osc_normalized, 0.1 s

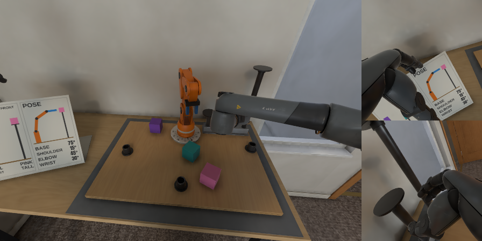R 702 -234 170, 90 0 -44, 0 -100 0, 51, tips 17 13 123, 27 81 125, 6 81 125, -13 40 67. L 505 543 364, 4 -17 -99, -96 -26 0, 96, tips 17 13 122, 29 -106 123, 6 -107 125, -13 -40 67. Base. Head 1 36. Camera 137 1 528, 81 1 -59, 1 -100 0

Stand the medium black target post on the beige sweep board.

[0.062, -0.009, -0.015, 0.000, 0.000, 0.000, -0.08, 0.000, 0.000, 0.000, 0.000, 0.000, 0.000, 0.000, 0.000, 0.000, 0.000, 0.000, 0.000, 0.000, 0.000, 0.000, 0.000, 0.000, 0.000, -1.00, 0.000, 0.000, 0.000, 0.000, 0.000, 0.000, 0.000, 0.000, 0.000, 0.000, 0.000, 0.000, 0.000, 0.000, 0.000, 0.000, 0.000]
